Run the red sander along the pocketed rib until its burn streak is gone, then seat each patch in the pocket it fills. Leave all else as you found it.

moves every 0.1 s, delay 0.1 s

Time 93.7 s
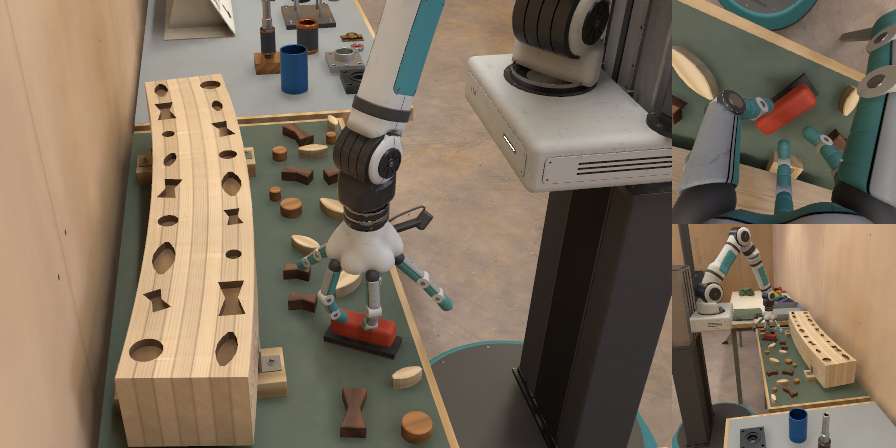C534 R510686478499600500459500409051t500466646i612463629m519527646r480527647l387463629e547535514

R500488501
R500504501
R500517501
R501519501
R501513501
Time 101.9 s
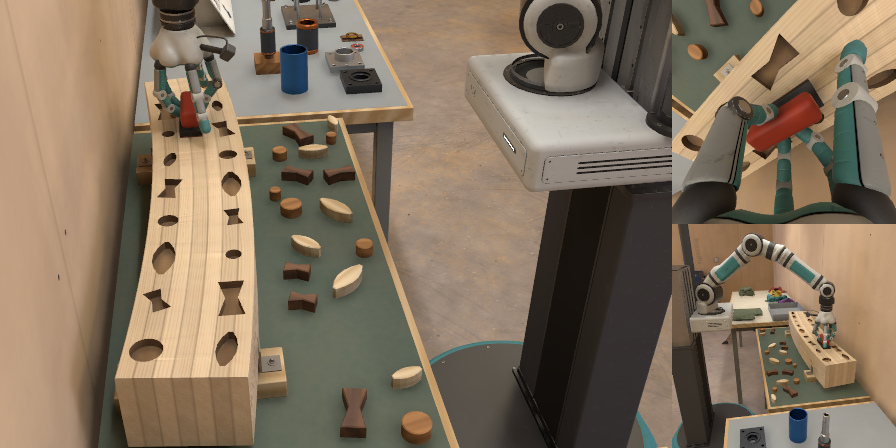C534 R433660588500600500401500485028t500476646i595469643m513517646r488517646l403468642e519548569

R496504539
R496504539500501500500
R496505539
R496505539
R497504539
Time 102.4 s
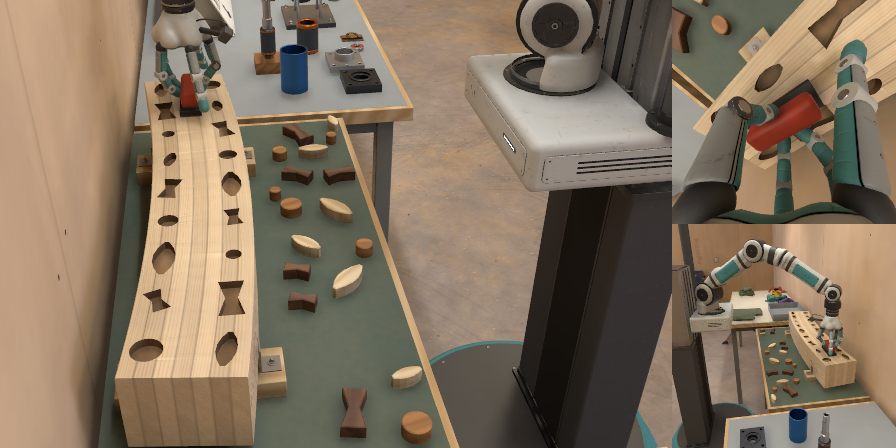C534 R430660608500600500401500486028t500476646i595469643m513517646r488517646l403468642e516556578

R496505538
R497505533m498479490r501477489
R498504528
R499504520
R500505514
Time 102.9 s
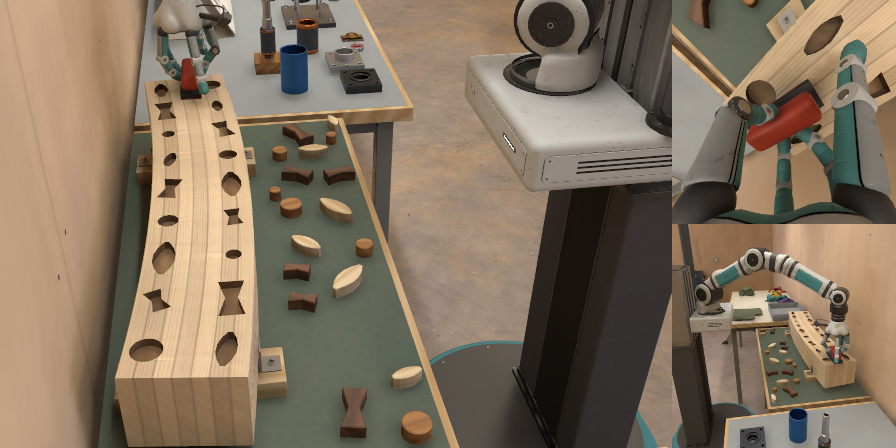C534 R427660625500600500401500486029t500476646i595469643m513517646r488517646l402468642e514564585

R500504507
hold
hold
hold
R501497500
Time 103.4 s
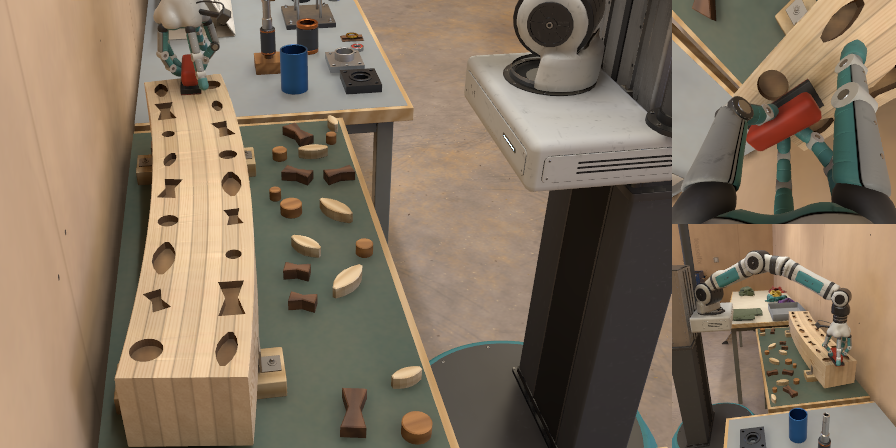C534 R427660628500600500401500486029t500475646i595469643m513517646r488517646l402468642e514565586

R503495499
R507489492
R514484482
R522485470501497501500t500527484m499479490r501478490
R530491462500495500500
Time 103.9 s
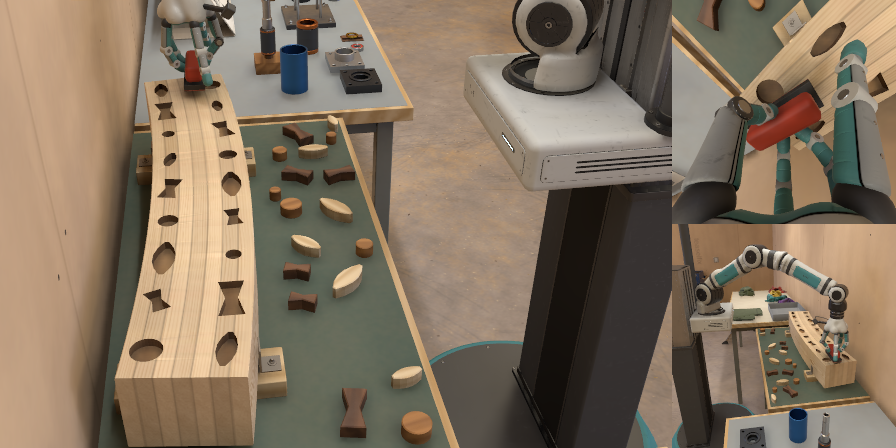C534 R432656621499600500401499484029t500475646i595469643m512517646r487517646l402468642e519554582

R533495458500493500500
R533498457500491500500
R533500457500490499500
R534501457500490499500
R534502457499491499500
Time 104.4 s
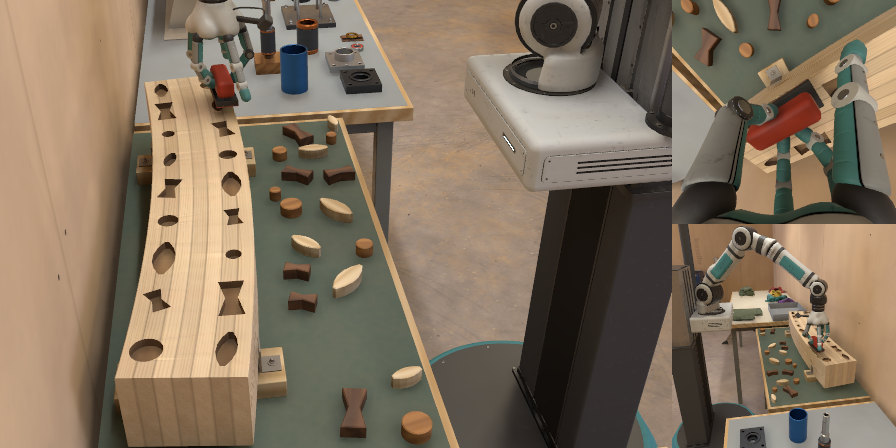C534 R450655599499600501405500468029t500475646i595469643m512517646r487517646l402468642e531537570

R533503458499491500500
R532504457500490500500
R532505457500490499500m500479491r500477490
R531505456499491499500
R530506456499491500500
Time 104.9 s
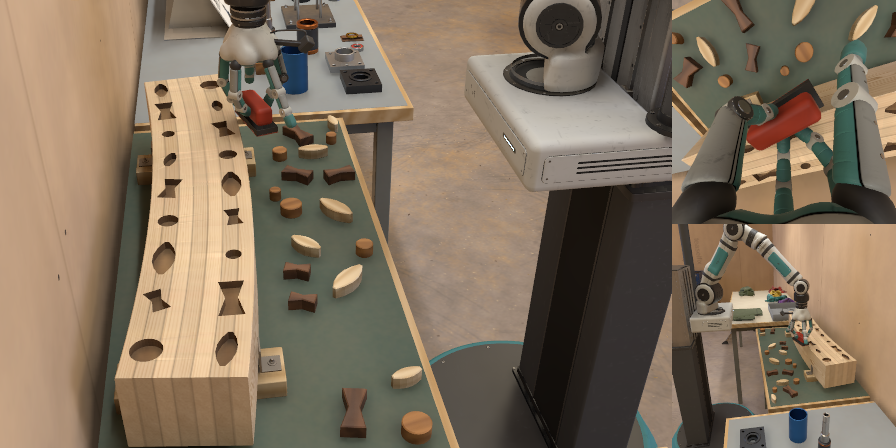C534 R467658575500600500412500452029t500475646i595469643m512517646r487516647l402468641e542528560

R529507456500490500500
R528507456500490499500
R527508455499490499500
R526509455499491500500
R525510454499491500500
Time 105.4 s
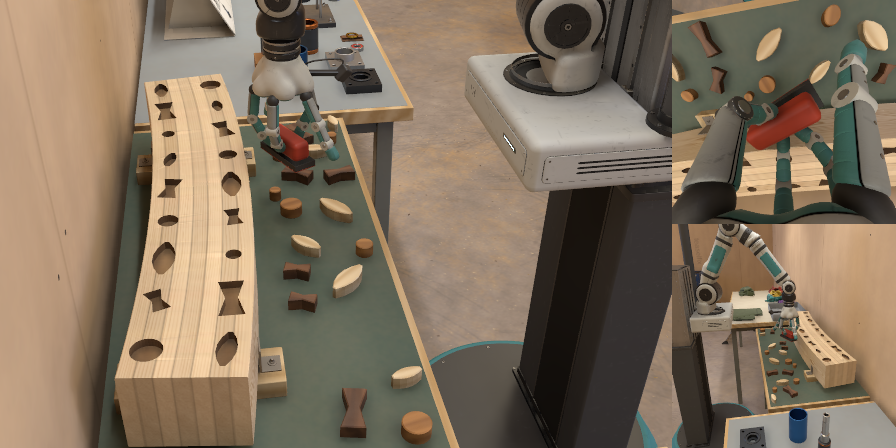C534 R481663551500600501422500437029t500475646i595469643m512517646r487516647l402468641e550524551

R524511454499490500500
R523512454499490500500
R521512454500491500500
R520513453500491500500
R519514453499490500500
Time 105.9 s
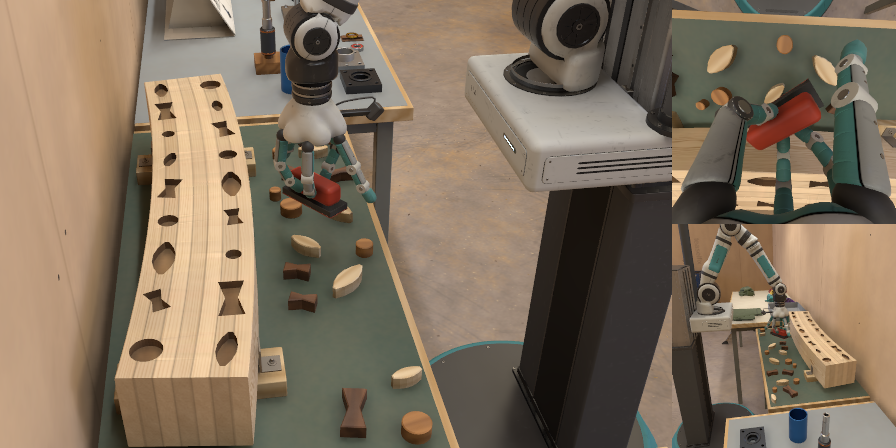C534 R493670525499600501434500425029t500475646i595469643m512517646r487516647l402468641e551524542

R519515453499490499500m501479490r500478489
R517516453499491499500
R517517453499491500500
R517518454499490500500
R516520455499490500500
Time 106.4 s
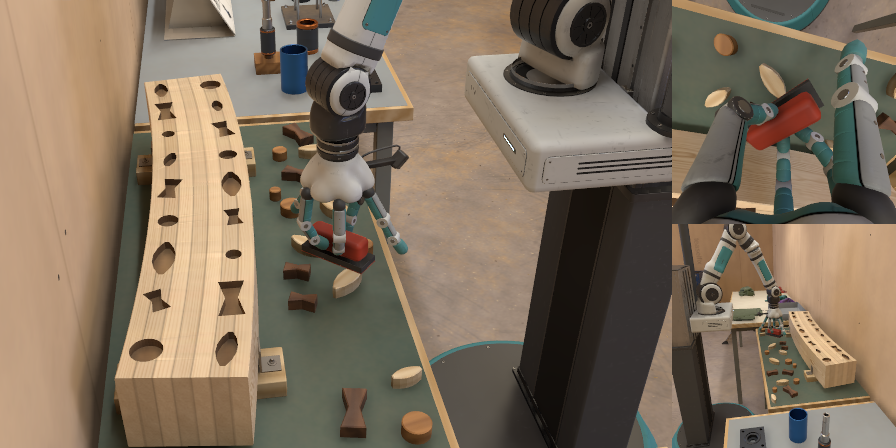C534 R502679500500600501449501414029t500475647i595469643m513517646r487516647l402468641e547529528

R515522455499491500500
R515526458499493500500
R513528464499495500500
R509527476
R504523487
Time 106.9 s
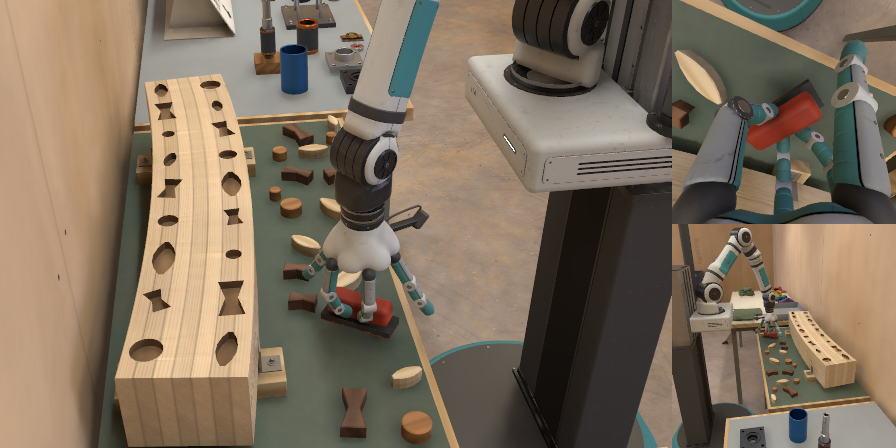C534 R509693479499600501460501409029t500475647i595469643m513517646r487516647l402468641e543539511

R502515495t500528483m502480491
R501508499
R501504501499500500500
hold
hold
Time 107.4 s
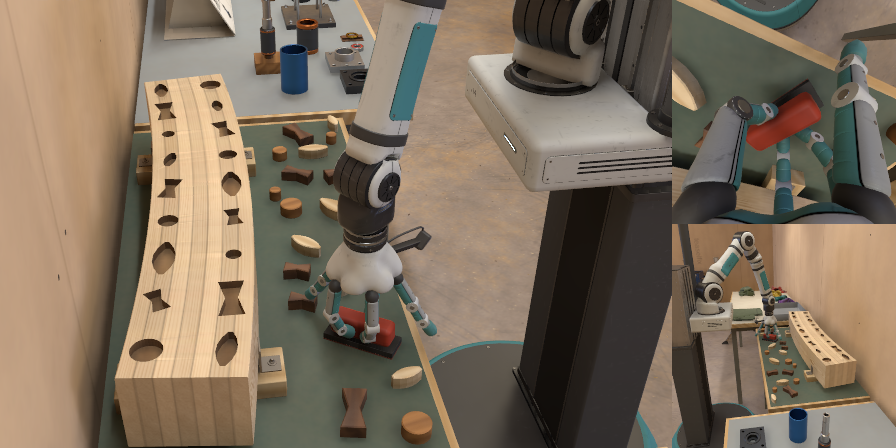C534 R510697478499600500459500409028t500475646i595469643m512516646r487516646l402468641e541542508

R500499501
hold
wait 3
R501499501
hold
hold
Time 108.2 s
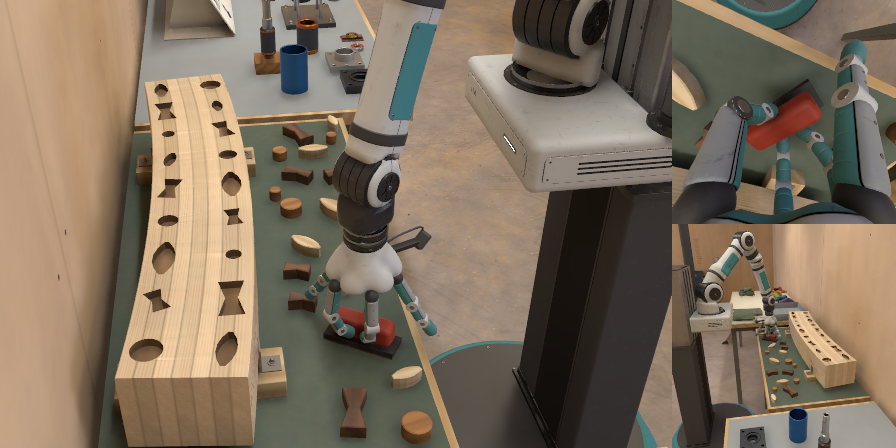C534 R510697478500600500459500409029t500475647i595469643m513516646r487516646l402468641e541542508

hold
hold
Rm503480491r499478490
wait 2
Rt500525486i504499497m502483493r499481492
R501501501t500511495i502499499m499494497r501493497l499500500
R501503501t500499500i501500500m501500500r499500500
R501504501m501500500
Rt500499500m501500500r499500500
Rm501500500r499500500l501500501
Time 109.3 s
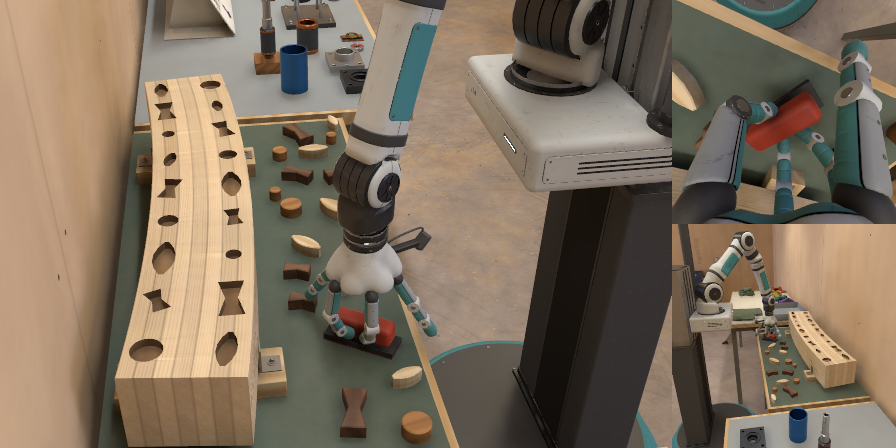C534 R510698478500600500459500409032t500473647i595469643m513518646r487518647l402468641e540542508

R501500502t500498500i503499498m503503500r497502500l498499499
Rt500494499i507498496m506507500r494507499l495498496
Rt500491499i510497493m508510500r492511499l493498494
Rt500494500i511496491m505507501r495508500l492497493
Rt500499501i507498495r498504501
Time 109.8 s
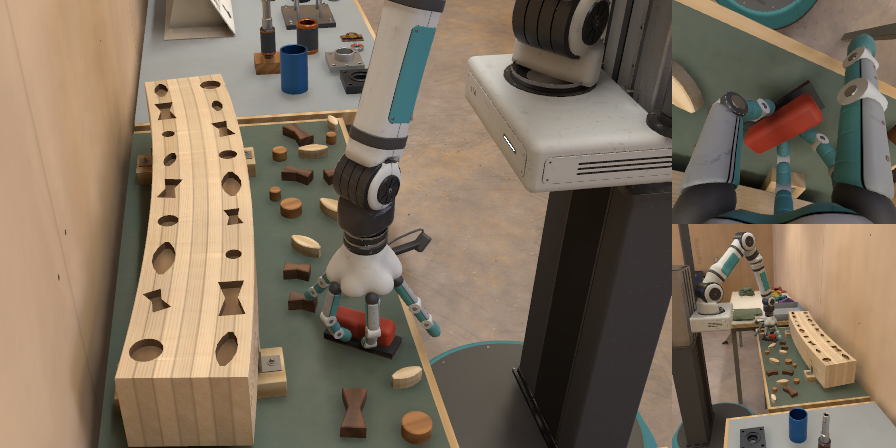C534 R510698478500600500459500409049t500465646i602467638m519525646r481525646l400467640e540543508

Rt500502500l493498495
Rt500502500i504499497l488496490
Ri505498495l490497492
R500498501i505498495l495499496
R500493501l498499498
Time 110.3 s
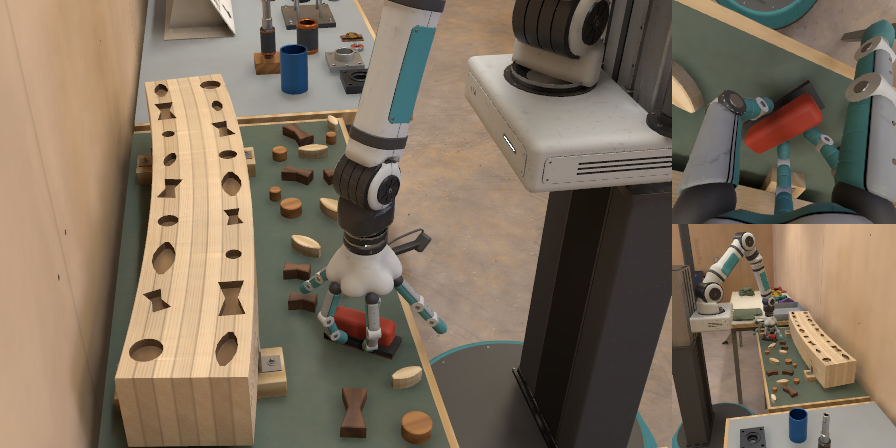C534 R510698478500600500459500409052t500466647i608465633m520528647r480527647l388464630e540542508

R501486501
R501481501
R501479501
R500477500
R500475500
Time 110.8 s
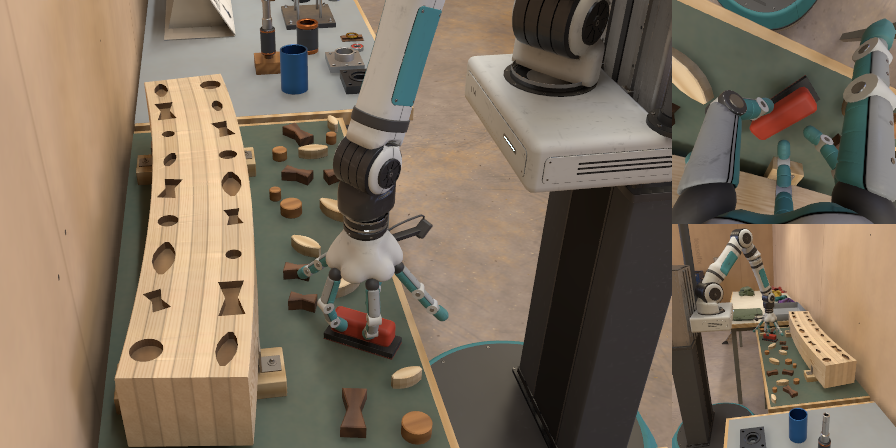C534 R510691478499600500459500409052t500466647i608465633m520528647r480527647l387463629e544538512

R501479501
R501486501
R501501501
R500517501
R501521501
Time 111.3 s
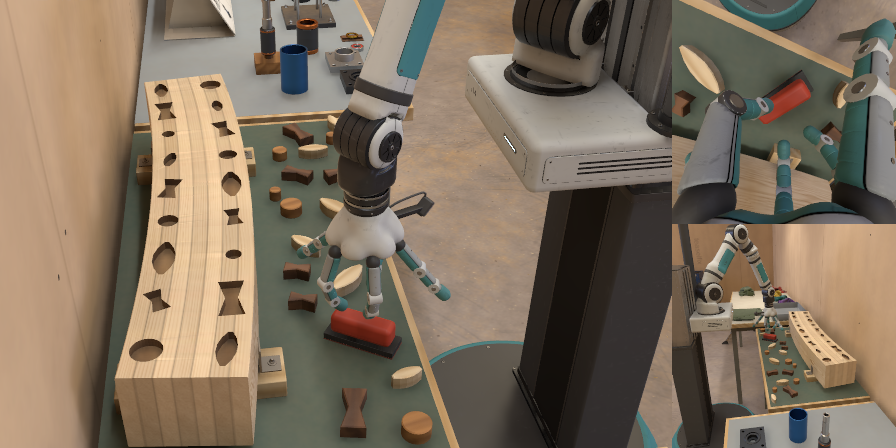C534 R510684478500600500459500409052t500466647i608465633m520528647r480527647l387463629e546535514

R501515501
R501507501
hold
R500499501
hold
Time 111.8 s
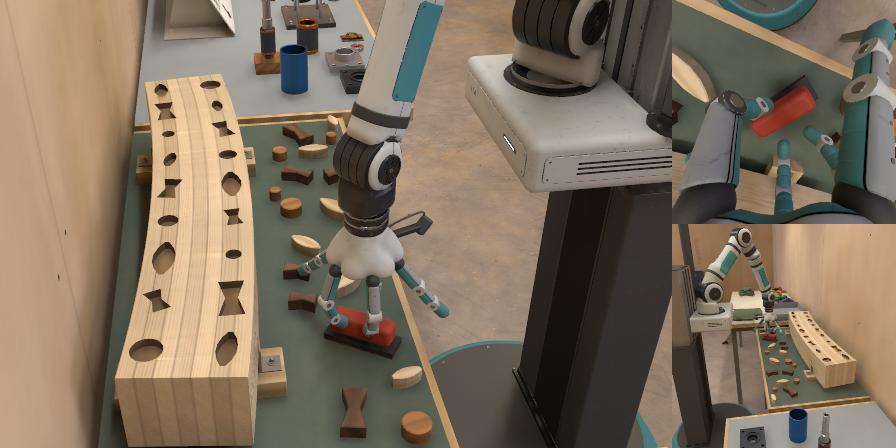C534 R510690478500600500459500409052t500466647i608465633m520528647r480527647l387463629e544538512

Rt500501500i505499496m499499500r501499500
R501506501t500505500m497496500r503496500
R501513502500501500500m496495500
R501514502500502500500t500505500i503499497m496495500r503496500
R501510502t500505500m496495500r503496500
R501505501t500505500m496495500r503496500
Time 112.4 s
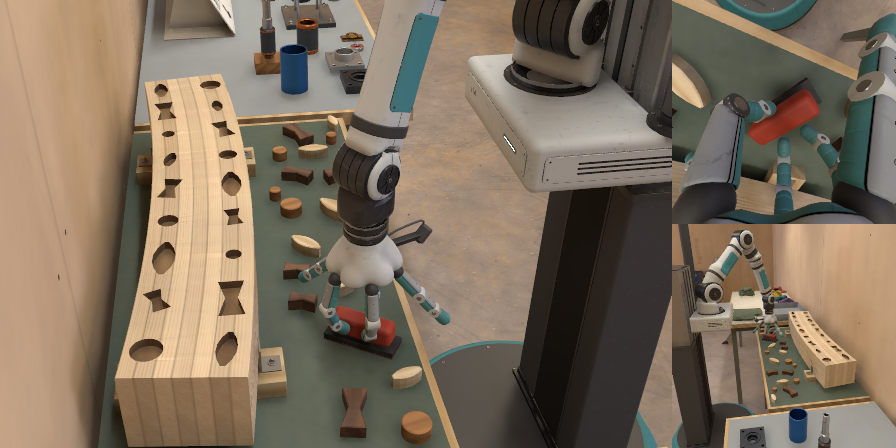C534 R510695478500600500458500409041t500472647i611464631m517523647r483523647l387463629e541541509

Rt500505500m496495500r503496500
Rt500499500m496495500r504495500
Rt500501499m499498499r501499499
Rt500510495i501499499m495492495r505494496l501501501
Rt500521490i498500502m491486491r508488492l504502503
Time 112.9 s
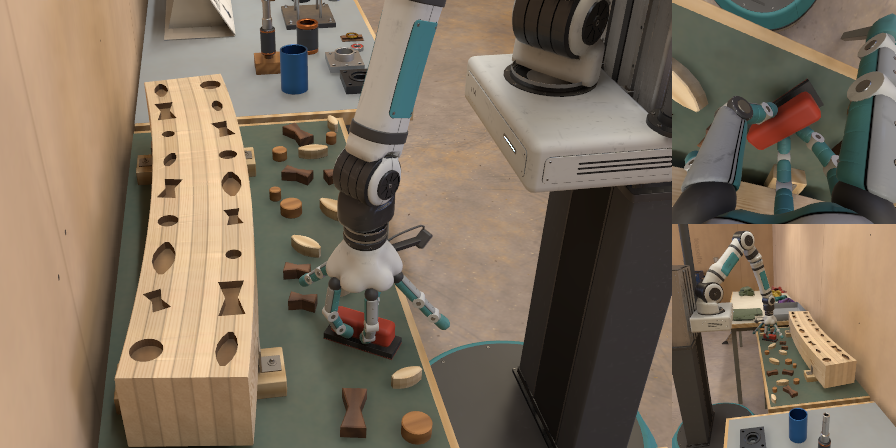C534 R510696478500600500458500409032t500474647i611464631m513519647r486519647l388463630e541541509

Rt500527484i495501504m487480486r512482488l506502506
Ri493502506l506502505
Rt500525485i494502505l506502505
Ri494502505m489480487r510482489l506502505
Rt500524486m490479487l506502504
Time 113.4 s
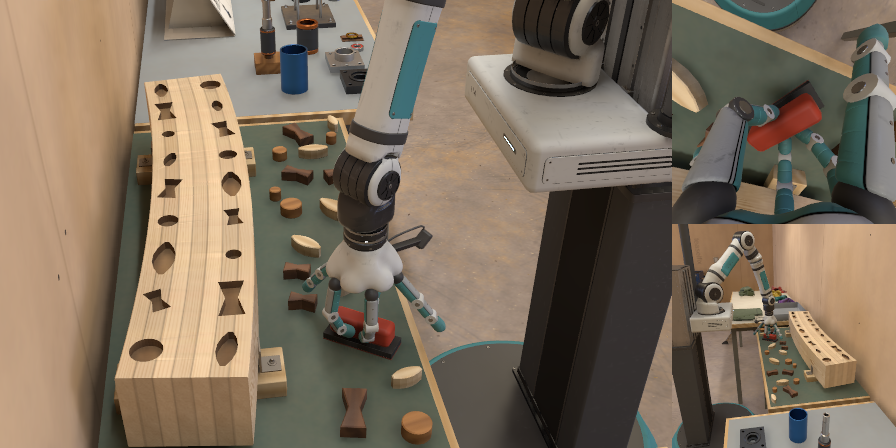C534 R510696478500600500458500409029t500477646i604466637m511519646r488519646l396466637e541542509

Ri496501503r509481489l506502504
R500493501l506502504
R499486501l507502504
R495474499500505500500
R489462497500511500500
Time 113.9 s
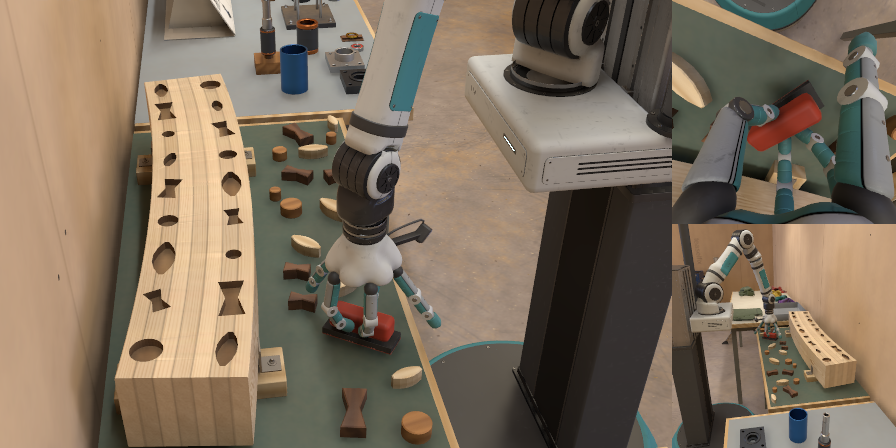C534 R509691478500600500455500411029t500477646i600467640m512519646r488519646l406469643e543538512

R482455494500516500500m491479487l503501502
R476454492500519500500
R470455490500520500500
R467457490500520500500
R464461489500520500500m491479487r508481489l500500499
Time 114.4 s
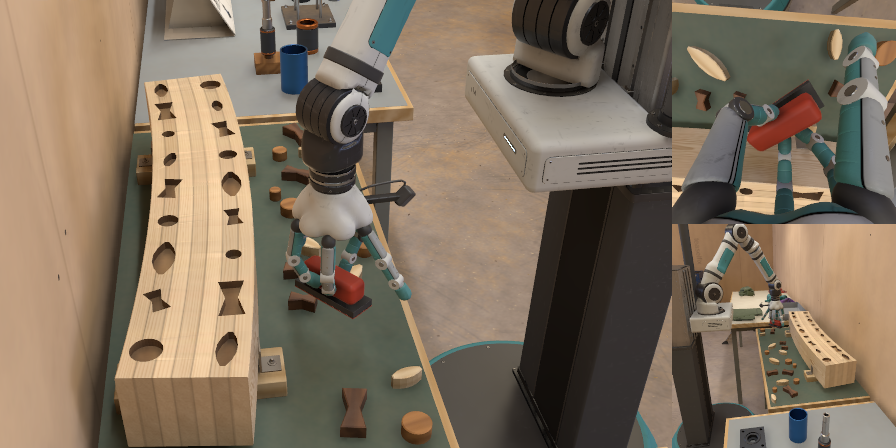C534 R495667473500600500428500431029t500477646i600467640m512518646r488518646l408470645e548531520

R461465488500520500500
R457471486500521500500
R454476486500521500500m492478487r507481489l502501501
R451484486500520500500
R450491486500520501500
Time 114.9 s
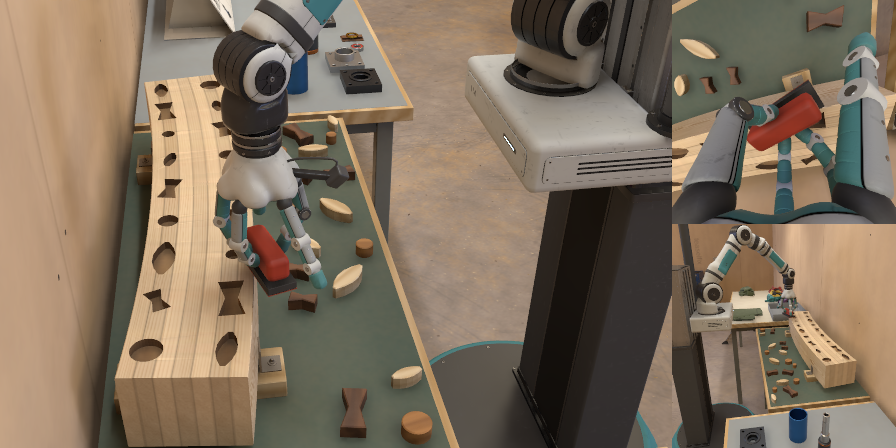C534 R471653465501600501407501463029t500476646i600467640m512518646r488518646l410471645e540537518

R453501486499518501500
R458508488499515501500
R472513492500510501500
R487513497
R498508500t500525485m493478488r506480490
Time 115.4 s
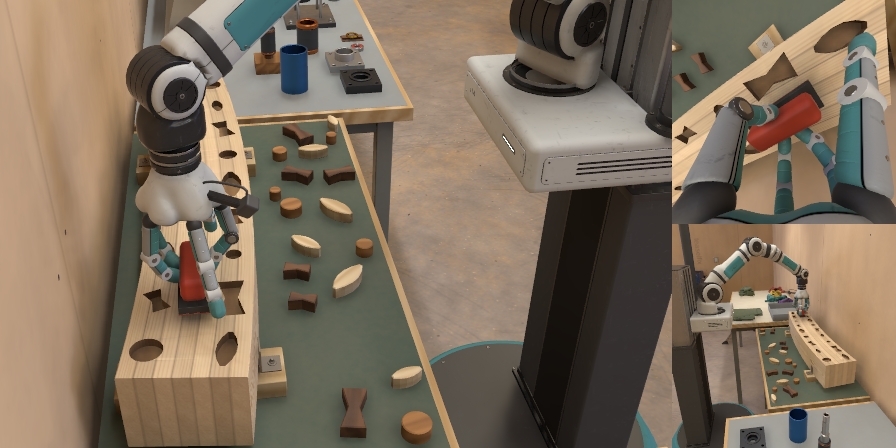C534 R452658460501600501401501485029t500476646i600467640m512518646r488518645l411471645e528550512

hold
R501499501
hold
hold
R501502501
R501505501
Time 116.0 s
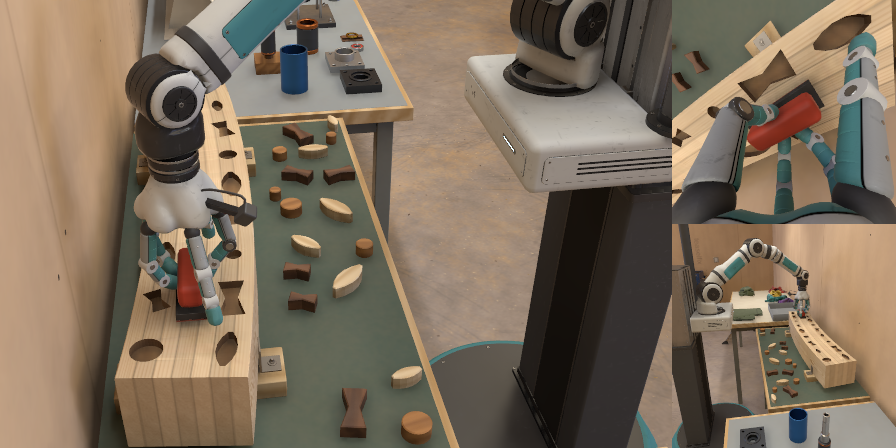C534 R452659460500600500401500485029t500476646i600467640m512518646r488518646l411471645e528551512

hold
R501502502
R501502505m494477488r505480490
R500503511
R499503520
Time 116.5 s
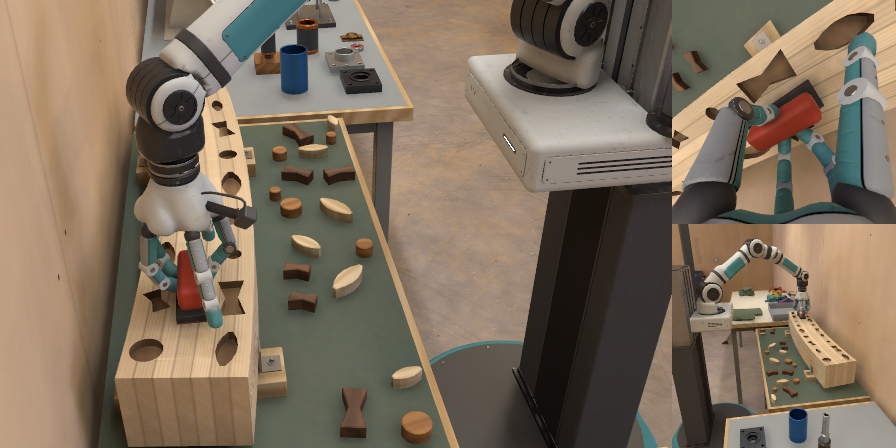C534 R452660460500600500401500485029t500476646i600467640m512518646r488518646l411471645e527551512

R497503528
R496503535
R495503541
R496503544r504480490
R496503544
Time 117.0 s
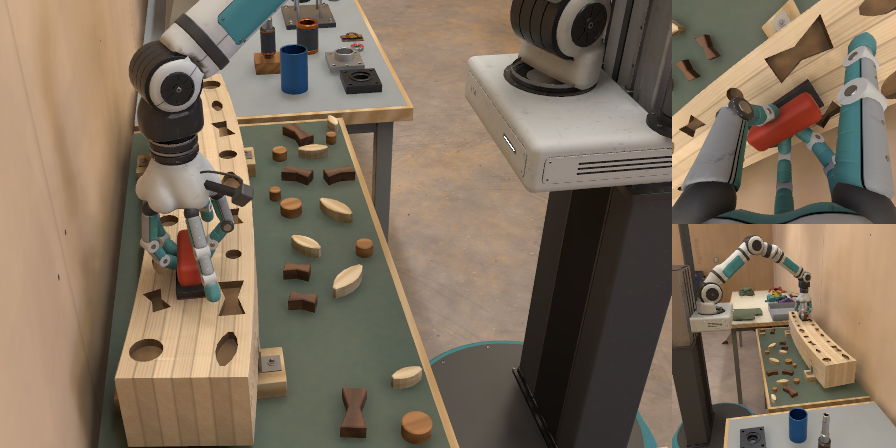C534 R450660476500600500401500485029t500476646i600467640m513518646r488518646l411471645e527546521

R495503544
R495504544
R495503545
R496503545
R496503544m494477488r503480490
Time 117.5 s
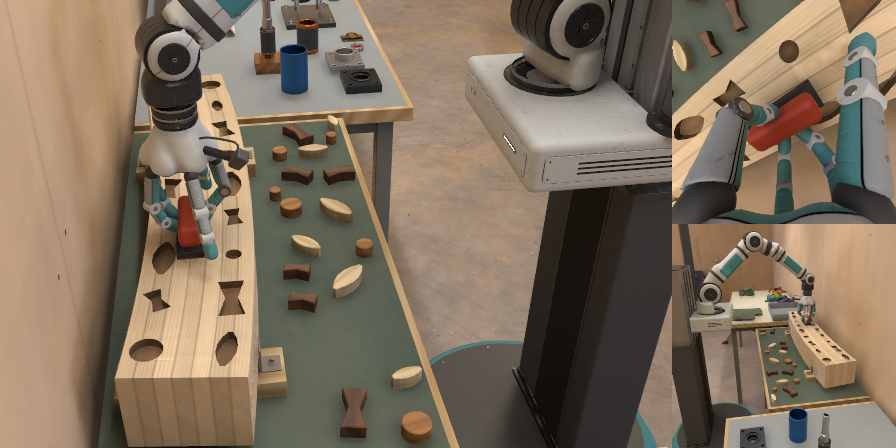C534 R446660498500600500401500485029t500476646i600467640m513518646r488518646l411471645e527542531

R495503544
R495504544
R495503544
R496503544
R496504544m495477488r502480491
